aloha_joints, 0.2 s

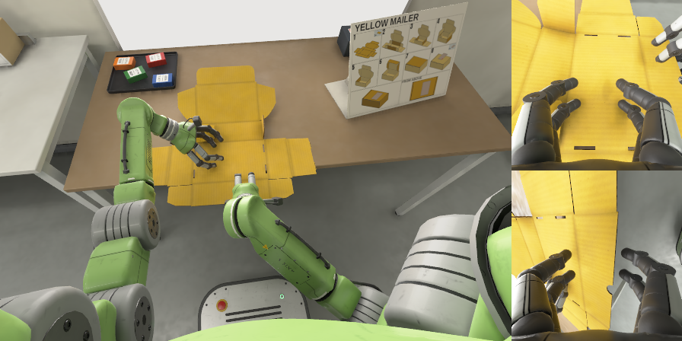R joints -45 -35 42 103 122 104 12, 406 -21 754, 57 -3 -82, -82 4 -58, 72, tips 18 -44 147, 18 44 147, -18 44 147, -18 -44 147. L joints 4 9 51 34 86 -121 38, 562 57 770, -4 -71 -71, -100 6 0, 55, tips 19 35 147, 18 -35 146, -18 -33 146, -18 43 147. Torso joints 602. Base. Camera 95 -9 1432, 49 -7 -87, -13 -99 0
[0.074, 0.151, 0.886, 0.587, 1.506, -2.106, 0.670, 0.43, 0.019, 0.035, 0.147, 0.018, -0.035, 0.146, -0.018, -0.033, 0.146, -0.018, 0.043, 0.147, -0.792, -0.606, 0.729, 1.803, 2.124, 1.813, 0.211, 0.57, 0.018, -0.044, 0.147, 0.018, 0.044, 0.147, -0.018, 0.044, 0.147, -0.018, -0.044, 0.147, 0.602, 0.000, 0.000, 0.000]

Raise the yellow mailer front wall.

[0.069, 0.202, 0.836, 0.565, 1.485, -2.073, 0.635, 0.29, 0.019, 0.024, 0.147, 0.018, -0.025, 0.146, -0.018, -0.028, 0.147, -0.018, 0.031, 0.147, -0.790, -0.604, 0.729, 1.800, 2.126, 1.812, 0.210, 0.58, 0.018, -0.045, 0.147, 0.018, 0.044, 0.147, -0.018, 0.045, 0.146, -0.018, -0.044, 0.147, 0.601, 0.000, 0.000, 0.000]
